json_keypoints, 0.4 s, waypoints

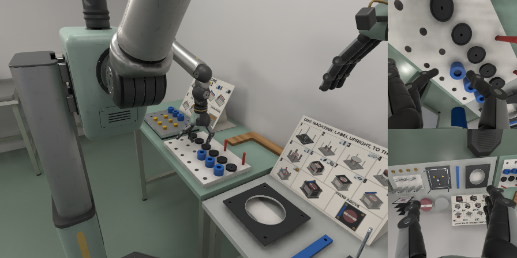R 402 -540 498, 0 0 -100, 0 100 0, 126, tips 0 -75 145, 23 74 147, 0 74 147, -23 74 147. L 441 93 80, 0 1 -100, 71 -71 -1, 55, tips 0 37 144, 23 -103 129, 0 -35 146, -23 -102 129. Base. Camera -68 -729 622, 45 77 -45, 87 -50 1
{"right": {"points": [402.4, -539.8, 618.2, 402.2, -612.7, 498.1, 402.1, -466.6, 498.3], "thumb": [0.0, -75.3, 145.1], "index": [23.0, 73.6, 146.7], "middle": [0.0, 73.6, 146.7], "ring": [-23.0, 73.6, 146.7]}, "left": {"points": [441.2, 92.3, 199.9, 467.7, 66.5, 79.7, 414.5, 119.4, 80.1], "thumb": [0.0, 37.3, 144.5], "index": [23.0, -102.5, 129.1], "middle": [0.0, -35.4, 146.3], "ring": [-23.0, -102.3, 129.0]}, "base": [0.0, 0.0, 0.000]}

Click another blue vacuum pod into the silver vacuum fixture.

{"right": {"points": [402.3, -539.7, 618.2, 402.1, -612.7, 498.2, 402.1, -466.6, 498.2]}, "left": {"points": [435.1, 63.4, 173.9, 460.7, 38.1, 53.4, 407.3, 91.3, 54.5], "thumb": [0.0, 37.1, 144.5], "index": [23.0, -102.4, 129.2], "middle": [0.0, -36.4, 146.3], "ring": [-23.0, -102.0, 129.3]}, "base": [0.0, 0.5, 0.000]}
